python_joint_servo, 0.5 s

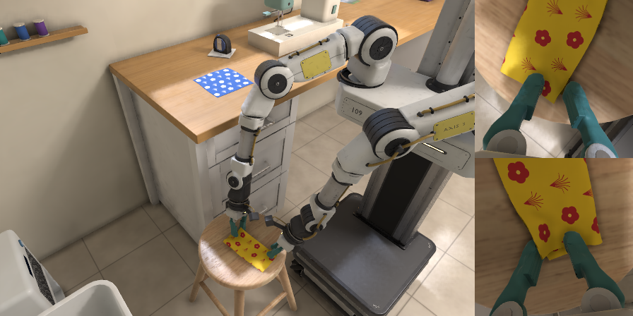R joints 29 100 12 67 39 11 11, 457 -254 478, 23 24 -94, 96 11 26, 21. L joints -38 103 2 62 1 -16 -34, 422 -124 477, 39 -33 -86, -89 -39 -25, 20. Torso joints 582. Camera 846 219 1332, -48 -58 -66, -77 64 -1
right.servo_j([0.506, 1.739, 0.210, 1.174, 0.688, 0.196, 0.200])
right.gripper.move(0.021)
left.servo_j([-0.662, 1.799, 0.040, 1.077, 0.019, -0.275, -0.601])
left.gripper.move(0.020)
torso.move(0.582)

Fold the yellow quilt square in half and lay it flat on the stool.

right.servo_j([0.605, 1.451, 0.262, 1.542, 0.683, 0.115, 0.166])
right.gripper.move(0.039)
left.servo_j([-0.618, 1.458, 0.042, 1.568, -0.020, -0.424, -0.592])
left.gripper.move(0.038)
